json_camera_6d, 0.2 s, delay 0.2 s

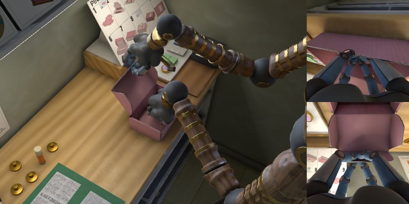R -81 -140 1392, -47 35 81, -87 -2 -49, 3, tips 0 -12 177, 11 -1 176, 0 11 178, -10 1 177. L 24 48 1475, -18 28 94, 20 95 -24, 0, tips 0 6 179, 9 -3 180, 0 -12 180, -10 -2 180. Base. Camera 1983, 4 -64 -77
{"right": {"position": [-0.081, -0.140, 1.392], "rotation": [0.160, 0.936, -0.315, -0.871, -0.017, -0.492], "gripper": 0.003, "thumb": [0.000, -0.012, 0.177], "index": [0.011, -0.001, 0.176], "middle": [0.000, 0.011, 0.178], "ring": [-0.010, 0.001, 0.177]}, "left": {"position": [0.024, 0.048, 1.475], "rotation": [0.964, -0.142, 0.225, 0.197, 0.950, -0.244], "gripper": 0.000, "thumb": [0.000, 0.006, 0.179], "index": [0.009, -0.003, 0.180], "middle": [0.000, -0.012, 0.180], "ring": [-0.010, -0.002, 0.180]}, "base": [0.000, 0.000, 0.000]}

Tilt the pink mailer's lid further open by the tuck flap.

{"right": {"position": [-0.094, -0.132, 1.414], "rotation": [0.163, 0.934, -0.318, -0.872, -0.015, -0.490], "gripper": 0.000, "thumb": [0.000, 0.006, 0.164], "index": [-0.014, 0.009, 0.158], "middle": [0.001, -0.020, 0.155], "ring": [0.020, -0.002, 0.155]}, "left": {"position": [0.023, 0.053, 1.483], "rotation": [0.963, -0.142, 0.229, 0.198, 0.949, -0.245], "gripper": 0.000, "thumb": [0.000, -0.017, 0.163], "index": [-0.028, 0.000, 0.153], "middle": [0.000, 0.023, 0.154], "ring": [0.027, 0.000, 0.153]}, "base": [0.000, 0.000, 0.000]}
